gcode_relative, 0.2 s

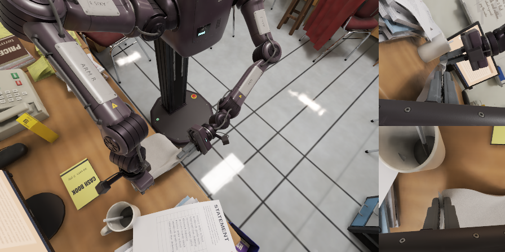R 415 -530 90, 12 -12 -98, -98 -14 -10, 7. L 424 -363 102, 9 -100 -5, -57 -9 82, 2. Camera 577 -499 712, -33 34 -88, 64 77 6

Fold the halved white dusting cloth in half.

T1 G91 G1 X7.0 Y-2.6 Z-0.6 A0.1 B0.2 C2.3 S7.5
T2 G91 G1 X0.3 Y-2.6 Z-0.1 A-0.4 B0.0 C2.0 S0.0
